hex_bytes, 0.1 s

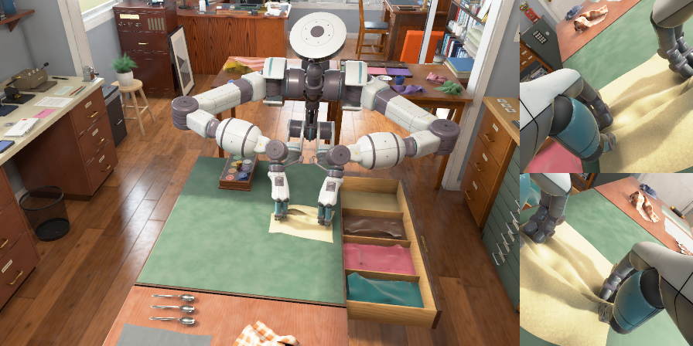R 85 1030 1279, 0 100 1, -3 1 -100, 7, tips 23 47 150, 30 72 152, 6 78 152. L 253 1030 1245, 0 100 0, 24 0 97, 14, tips 22 -44 151, 30 -78 153, 6 -78 153. Base. Camera 1849, 0 55 84, 100 0 0

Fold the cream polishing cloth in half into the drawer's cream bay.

8008137FE800800800FFF8058207EF7FA7E47F68067ED7FD8047EE7FD800800800FFF8067CD7EA7FF8267F080081E7F9800800800
